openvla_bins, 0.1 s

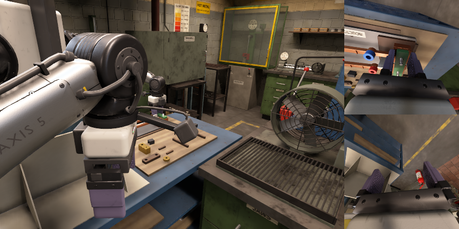R -82 101 314, -3 93 37, 5 37 -93, 94. L -86 -12 1211, -3 93 37, 71 -24 66, 33. Base. Camera 510, 3 -93 -37

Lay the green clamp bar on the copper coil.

128 128 128 128 128 128 255 128 128 128 128 128 128 95 128 128 128
